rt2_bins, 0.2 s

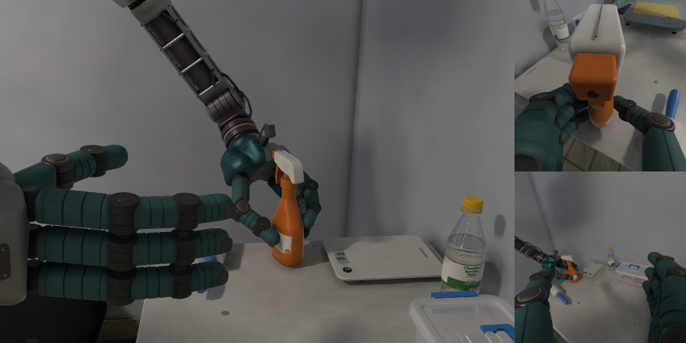R 647 -215 327, 85 53 -7, 52 -85 -10, 202, tips 0 -119 232, 37 116 235, 0 116 235, -37 116 235. L 867 212 68, 33 -74 -59, -91 -41 0, 44, tips 0 39 232, 37 -29 234, 0 -34 235, -37 -34 235. Camera 717 -767 553, 8 94 -34, 100 -9 0

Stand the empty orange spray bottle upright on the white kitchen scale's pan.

0 128 128 128 128 128 128 0 128 128 128 128 128 128 128 128 128 128 128 128 135 127 145 129 128 135 218 128 128 128 128 128 128 128 128 128 128 128 128
